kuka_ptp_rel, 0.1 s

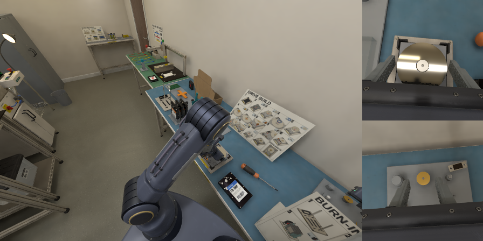R joints 23 44 -29 76 38 18 136, 554 -608 81, 50 -29 -82, -50 -87 0, 47. L joints -42 56 -33 117 149 25 26, 503 22 45, 55 -32 -77, -50 -87 0, 101. Torso joints 580. Camera 44 38 736, 61 34 -71, 49 -87 0

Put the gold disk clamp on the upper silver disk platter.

R: PTP_REL {A1 -0.01, A2 1.03, A3 -0.37, A4 -1.23, A5 0.12, A6 0.34, A7 0.66}
L: PTP_REL {A1 -0.13, A2 -0.50, A3 0.04, A4 0.10, A5 -0.18, A6 -0.41, A7 0.09}
